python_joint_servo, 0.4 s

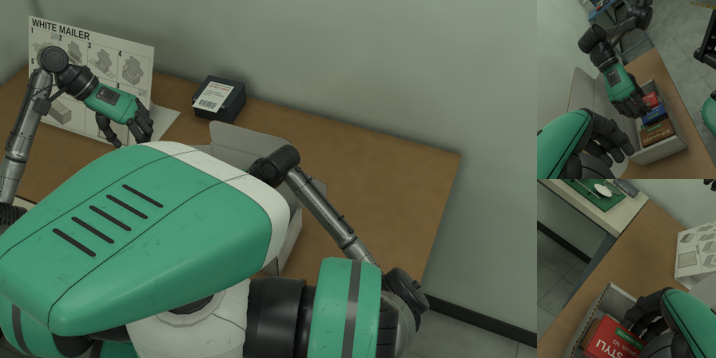R joints 37 17 -45 108 54 -83 -16, 387 61 127, -5 2 -100, 24 97 0, 40, tips 15 21 124, 21 75 125, 5 76 125, -12 75 122, -27 73 109. L joints 47 52 -13 98 101 -110 -54, 418 284 292, 0 0 -100, 2 100 0, 34, tips 15 -23 125, 21 -71 125, 4 -71 125, -12 -72 122, -27 -74 109. Torso joints 337. Base. Camera -295 -204 1094, 63 17 -76, 19 -98 -6
right.servo_j([0.645, 0.291, -0.782, 1.887, 0.950, -1.455, -0.283])
right.gripper.move(0.040)
right.move_thumb(0.015, 0.021, 0.124)
right.move_index(0.021, 0.075, 0.125)
right.move_middle(0.005, 0.076, 0.125)
right.move_ring(-0.012, 0.075, 0.122)
right.move_little(-0.027, 0.073, 0.109)
left.servo_j([0.814, 0.913, -0.230, 1.714, 1.768, -1.917, -0.940])
left.gripper.move(0.034)
left.move_thumb(0.015, -0.023, 0.125)
left.move_index(0.021, -0.071, 0.125)
left.move_middle(0.004, -0.071, 0.125)
left.move_ring(-0.012, -0.072, 0.122)
left.move_little(-0.027, -0.074, 0.109)
torso.move(0.337)
base.move(0.000, 0.000, 0.000)

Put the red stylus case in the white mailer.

right.servo_j([0.692, 0.213, -0.888, 1.645, 0.943, -1.288, -0.381])
right.gripper.move(0.025)
right.move_thumb(0.017, 0.045, 0.118)
right.move_index(0.021, 0.062, 0.122)
right.move_middle(0.004, 0.070, 0.123)
right.move_ring(-0.012, 0.070, 0.121)
left.servo_j([0.816, 0.913, -0.230, 1.714, 1.770, -1.918, -0.937])
left.move_thumb(0.015, -0.022, 0.124)
left.move_little(-0.027, -0.073, 0.109)
